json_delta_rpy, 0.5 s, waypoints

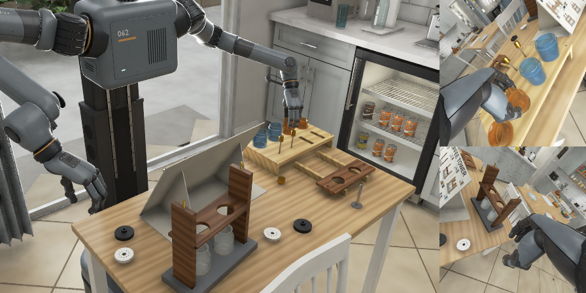R 441 -377 292, 0 0 -100, 78 62 0, 41, tips 17 18 124, 26 75 125, 6 76 125, -15 76 121. L 244 611 106, 0 1 -100, -88 47 0, 41, tips 17 -21 123, 26 -78 124, 6 -79 125, -13 -42 57. Base. Camera 1259 -703 937, -64 58 -51, 66 75 3

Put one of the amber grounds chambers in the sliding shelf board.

{"right": {"position": {"x": -0.1, "y": -0.2, "z": 0.0}, "grip": 0.44, "thumb": {"thumb_x": 0.1, "thumb_y": -0.2, "thumb_z": -0.1}, "index": {"index_x": -0.2, "index_y": -0.1, "index_z": 0.0}, "ring": {"ring_x": 0.1, "ring_y": 0.1, "ring_z": 0.0}}, "left": {"position": {"x": 29.3, "y": 0.0, "z": 72.4}, "rotation": {"roll": -0.3, "pitch": -0.2, "yaw": -0.5}, "grip": 0.27, "thumb": {"thumb_x": 1.0, "thumb_y": -12.0, "thumb_z": -2.5}, "index": {"index_x": -0.9, "index_y": 6.4, "index_z": -0.7}, "middle": {"middle_x": 0.0, "middle_y": 7.4, "middle_z": -1.9}, "ring": {"ring_x": 0.2, "ring_y": 0.4, "ring_z": 0.2}}}
